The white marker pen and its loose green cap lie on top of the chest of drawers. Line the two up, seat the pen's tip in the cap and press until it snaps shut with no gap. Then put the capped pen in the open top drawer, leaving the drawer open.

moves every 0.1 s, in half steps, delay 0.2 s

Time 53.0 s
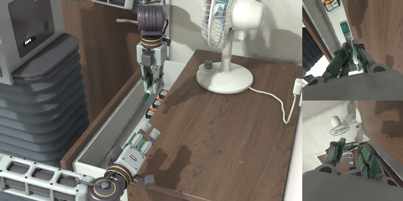C535 R494676461538500593447582522050e376658438 L498679532500600499593500463015e494647631

L471532533
L474536530
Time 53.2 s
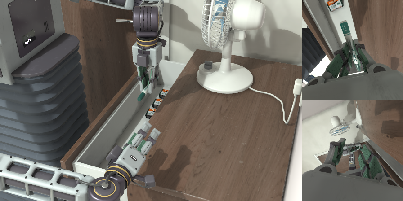C535 R494676461538500593447582522050e376658438 L494682536500600499593500463015e494649635

L476540527
L481544524e495516522
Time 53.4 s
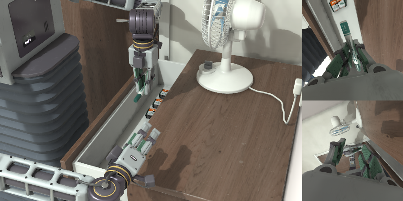C535 R494676461538500593447582522050e376658438 L492685538500600500593500463015e493650637

L484548520
L488550516
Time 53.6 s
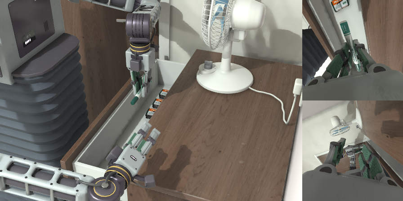C535 R494676461538500593447582522050e376659438 L489691542500600500593500463015e492654641

L490550513
L493552509
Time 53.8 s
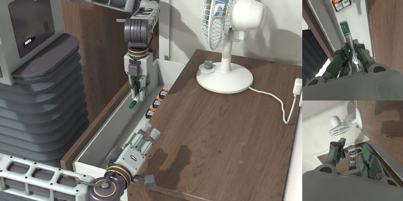C535 R494676461538500593447582522050e376659438 L488696543500600500593500463015e491656643

L494556508
L495558506
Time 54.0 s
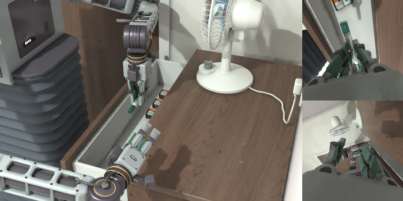C535 R494676461538500593447582522050e376659438 L487701544500600500593500463015e491657644

L498556506e493516502
L500552503
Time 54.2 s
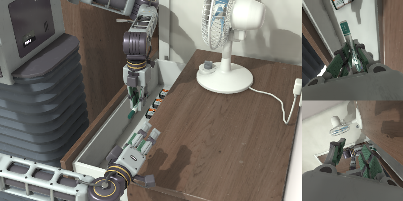C535 R494676461538500593447582522050e376659438 L486707545500600500593500463015e490660645

L500548503
L499542504
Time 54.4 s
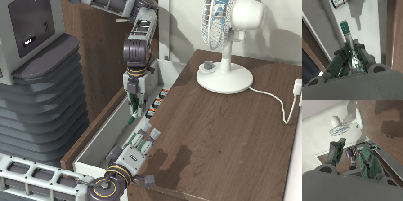C535 R494676461538500593447582522050e376659438 L486715545500600500593500463015e489663646

L499534504
L499528504
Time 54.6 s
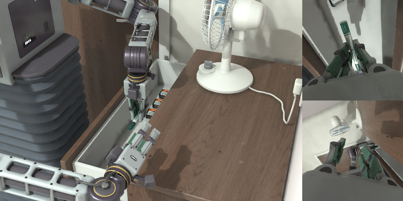C535 R494676461538500593447582522050e376659438 L486721545500600500593500463015e488665646

L499518502
L499508502
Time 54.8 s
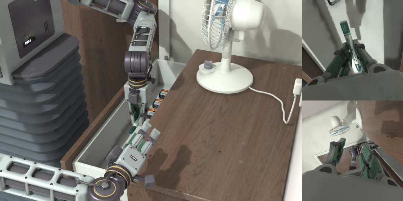C535 R494676461538500593447582522050e376659438 L487724545500600500593500463015e487665646

L499502502
hold
